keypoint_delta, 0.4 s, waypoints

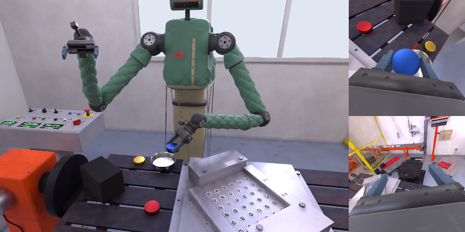R -391 128 917, 24 27 -93, -97 -3 -26, 110. L -28 636 1016, -73 62 -29, -37 0 93, 69. Camera 793, -1 41 91, 100 2 0

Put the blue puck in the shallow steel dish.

R501500500499500500499500500 L449561538506498518478498530
